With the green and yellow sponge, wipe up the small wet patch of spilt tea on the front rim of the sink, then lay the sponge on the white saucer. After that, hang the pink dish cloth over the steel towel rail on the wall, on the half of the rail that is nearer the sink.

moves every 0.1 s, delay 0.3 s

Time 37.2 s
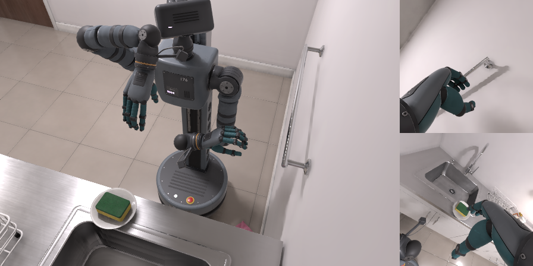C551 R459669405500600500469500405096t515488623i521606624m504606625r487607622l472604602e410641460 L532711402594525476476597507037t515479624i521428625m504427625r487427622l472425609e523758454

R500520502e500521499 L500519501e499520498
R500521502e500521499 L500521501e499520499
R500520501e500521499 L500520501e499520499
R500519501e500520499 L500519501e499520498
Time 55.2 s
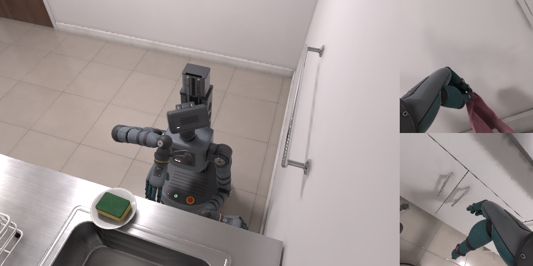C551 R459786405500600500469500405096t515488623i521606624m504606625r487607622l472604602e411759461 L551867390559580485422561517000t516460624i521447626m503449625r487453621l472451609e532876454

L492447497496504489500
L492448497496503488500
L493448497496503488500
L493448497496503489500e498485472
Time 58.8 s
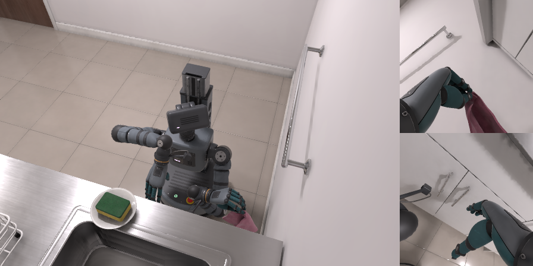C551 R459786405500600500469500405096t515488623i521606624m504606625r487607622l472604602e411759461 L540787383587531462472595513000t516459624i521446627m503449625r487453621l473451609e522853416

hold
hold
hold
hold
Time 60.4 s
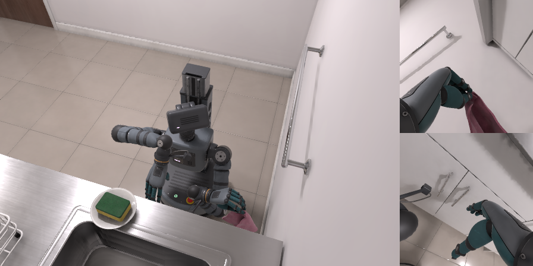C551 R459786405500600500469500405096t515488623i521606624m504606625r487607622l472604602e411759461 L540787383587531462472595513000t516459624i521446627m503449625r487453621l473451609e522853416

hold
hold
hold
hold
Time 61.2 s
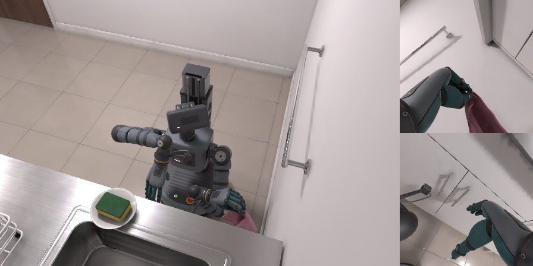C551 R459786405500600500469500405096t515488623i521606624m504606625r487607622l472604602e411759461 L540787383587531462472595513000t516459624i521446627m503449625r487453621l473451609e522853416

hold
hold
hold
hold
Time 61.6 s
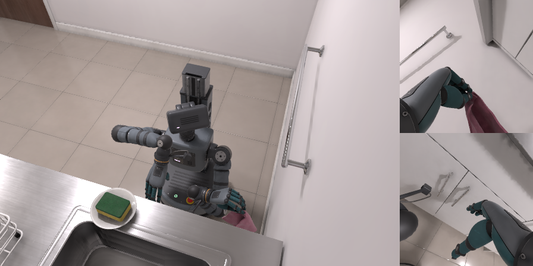C551 R459786405500600500469500405096t515488623i521606624m504606625r487607622l472604602e411759461 L540787383587531462472595513000t516459624i521446627m503449625r487453621l473451609e522853416

hold
hold
R500499501 L500499501
R500497501 L500496501
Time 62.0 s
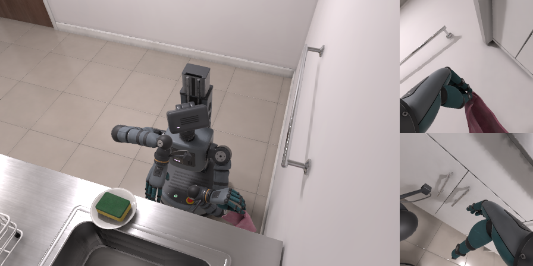C551 R459786405500600500469500405096t515488623i521606624m504606625r487607622l472604602e411759461 L540787383587531462472595513000t516459624i521446627m503449625r487453621l473451609e522853416

R500493501e500494499 L500493501e500493500
R500489501e499489499 L500489501e501489501
R500487501e499486499 L500487501e501487501
R500485500e499485499 L500484501e500485501
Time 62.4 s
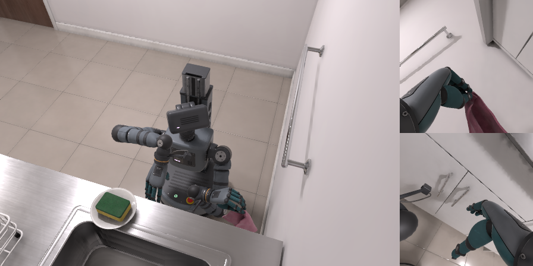C551 R459784405500600500469500405096t515488623i521606624m504606625r487607622l472604602e411758461 L540786383587531462472595513000t516459624i521446627m503449625r487453621l473451609e522851416

R500481500e500482499 L500481501e500481500
R500478501e500480499 L500478501e499479499
R500475501e501479500 L499475501e498477498
R500475501e501479500 L499475501e498477498
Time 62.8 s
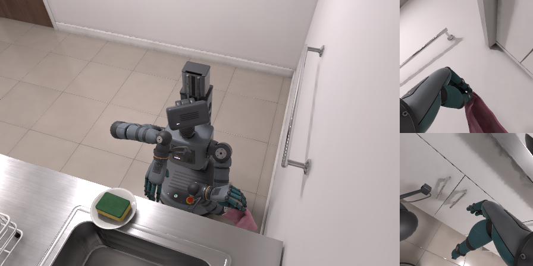C551 R459777405500600500469500405096t515488623i521606624m504606625r487607622l472604602e411751461 L540779383587531462472595513000t516459624i521446627m503449625r487453621l472451609e522844416

R500477501e500480500 L500477501e499478499
R499480501e499481499 L500480500e500480500
R499481501e499481499 L500480501e501481500
R500481501e499481499 L500480501e501481500
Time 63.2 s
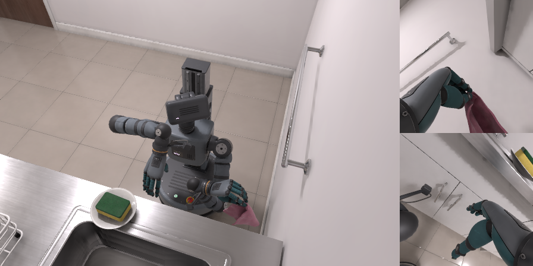C551 R459766405500600500469500405096t515488623i521606624m504606625r487607622l472604602e412741461 L540768383587531462472595513000t516459624i521446627m503449625r487453621l473451609e521834415

R500480501e500481499 L500479501e500480500
R500479501e500481499 L500479501e499480500
R500480501e500481499 L500480501e500480500
R500481501e499481499 L500481501e501481501
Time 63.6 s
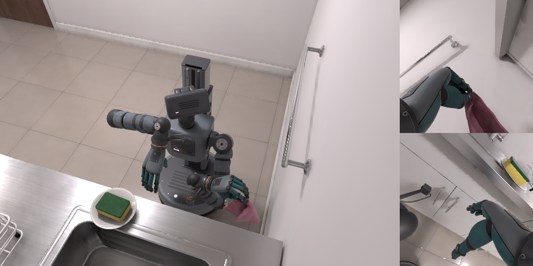C551 R459759405500600500469500405096t515488623i521606624m504606625r487607622l472604602e411735461 L540760383587531462472595513000t516459624i521446627m503449625r487453621l473451609e521828415

R500480501e500480499 L500479501e500480500
R499479501e500480499 L499479501e500480500
R500480501e499481499 L499480501e500481501
R500479501e500480499 L500479501e500480500
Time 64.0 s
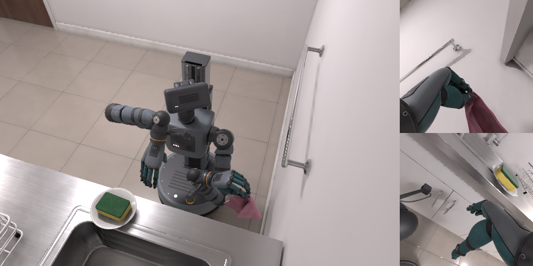C551 R459750405500600500469500405096t515488623i521606624m504606625r487607622l472604602e412726461 L540752383587531462472595513000t516459624i521446627m503449625r487453621l473451609e521819415

R500479501e500480499 L500479501e500479500
R500480501e499480499 L500480502e501480500
R499479501e500480499 L500478501e500479500
R499479501e500480499 L500478501e499479500
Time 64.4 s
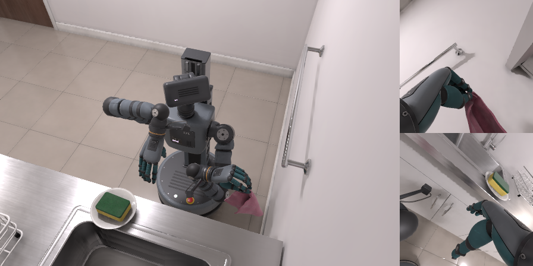C551 R459741405500600500469500405096t515488623i521606624m504606625r487607622l472604602e412717461 L540742383587531462472595513000t516459624i521446627m503449625r487453621l473451609e521810415

R500479502e499480499 L500479501e500480500
R500479501e500480499 L500479501e500479500
R500479501e500480499 L500479501e500480500
R500480501e500481499 L499480501e500480500
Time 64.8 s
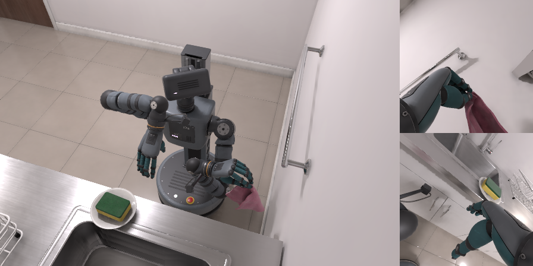C551 R459732405500600500469500405096t515488623i521606624m504606625r487607622l472604602e412708461 L540733383587531462472595513000t516459624i521446627m503449625r487453621l472451609e521801415

R500481501e499481499 L499481502e500481500
R500480501e500481499 L500479502e500480500
R499480502e499481499 L500479501e500480500
R500479502e500481499 L500479501e500479500
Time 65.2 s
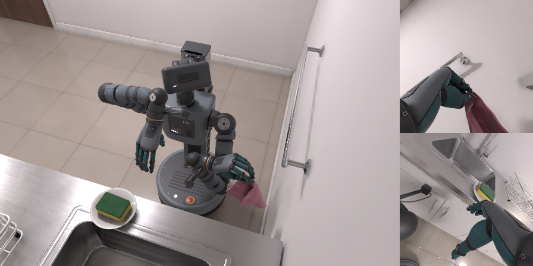C551 R459723405500600500469500405096t515488623i521606624m504606625r487607622l472604602e412699461 L540724383587531462472595513000t516459624i521446627m503449625r487453621l473451609e521792415

R500480501e500481499 L500480501e500481501
R500480501e500481499 L500480501e500481501
R499480501e499481499 L499480501e500480500
R499480501e499481499 L499480501e501480500
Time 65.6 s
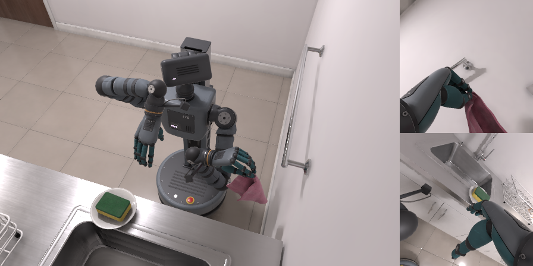C551 R459713405500600500469500405096t515488623i521606624m504606625r487607622l472604602e412688461 L540714383587531462472595513000t516459624i521446627m503449625r487453621l472451609e521781415

R500480501e500481499 L500479502e500480500
R500479501e500481499 L500479502e500480500
R500479502e500481499 L500479501e500480500
R500481502e499481499 L500480501e501481501
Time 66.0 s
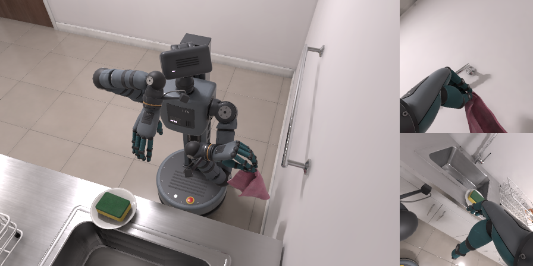C551 R459704405500600500469500405096t515488623i521606624m504606625r487607622l472604602e411679461 L540706383587531462472595513000t516459624i521446627m503449625r487453621l473451609e521772415

R500481501e499480499 L500480501e500480501
R499479501e500480499 L500479502e500479500
R500480501e500481499 L500480501e500480500
R500482502e499482499 L499482501e501482501
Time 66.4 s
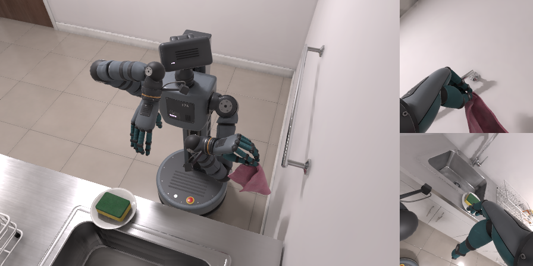C551 R459697405500600500469500405096t515488623i521606624m504606625r487607622l472604602e411672461 L540698383587531462472595513000t516459624i521446627m503449625r487453621l472451609e521765415

R500486502e498483498 L499486501e502484503
R499489501e498487498 L500489502e502488503
R499492501e499492499 L500492502e501492501
R500495501 L500495501
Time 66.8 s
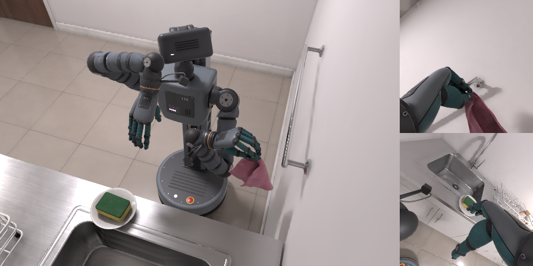C551 R459688405500600500469500405096t515488623i521606624m504606625r487607622l472604602e411662461 L540689383587531462472595513000t516459624i521446627m503449625r487453621l473451609e522755416

hold
hold
hold
hold
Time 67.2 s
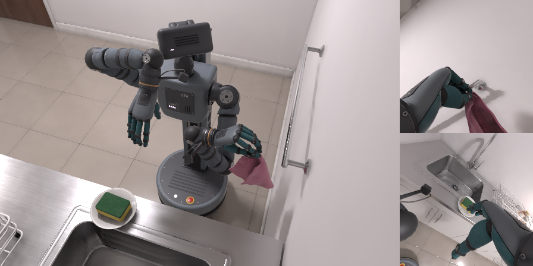C551 R459686405500600500469500405096t515488623i521606624m504606625r487607622l472604602e411659461 L540687383587531462472595513000t516459624i521446627m503449625r487453621l473451609e522753416

hold
hold
hold
hold
